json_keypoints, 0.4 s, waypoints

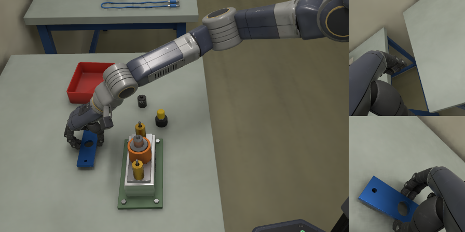R 672 -295 26, 0 0 -100, 99 -15 0, 43, tips 15 16 124, 24 73 125, 6 74 125, -10 40 66, -21 39 59. L 413 302 276, 0 0 -100, -100 0 0, 96, tips 15 12 123, 21 -106 124, 4 -106 125, -13 -107 122, -28 -104 102. Base. Camera 540 358 760, -12 -69 -71, -98 18 -1
{"right": {"points": [671.3, -294.2, 146.0, 640.6, -289.9, 25.9, 702.6, -299.6, 26.1], "thumb": [14.6, 15.8, 124.2], "index": [23.9, 73.1, 125.1], "middle": [6.4, 74.0, 125.2], "ring": [-10.1, 40.3, 65.8], "little": [-21.1, 39.0, 59.4]}, "left": {"points": [413.1, 302.3, 396.1, 355.2, 302.2, 276.1, 471.2, 302.2, 276.2], "thumb": [15.0, 12.0, 123.1], "index": [21.1, -105.7, 124.2], "middle": [4.0, -106.2, 125.3], "ring": [-12.5, -106.9, 121.5], "little": [-28.2, -104.4, 102.2]}, "base": [0.0, 0.0, 0.000]}

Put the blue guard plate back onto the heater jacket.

{"right": {"points": [671.9, -294.3, 146.2, 649.7, -291.4, 26.3, 693.1, -298.1, 26.2], "thumb": [16.7, 40.3, 119.1], "index": [22.7, 63.7, 123.1], "middle": [5.9, 63.7, 121.9], "ring": [-10.1, 40.3, 61.6], "little": [-20.2, 39.6, 55.5]}, "left": {"points": [411.7, 302.6, 396.2, 355.0, 302.1, 275.6, 471.0, 302.0, 276.9]}, "base": [0.0, -0.1, -0.001]}
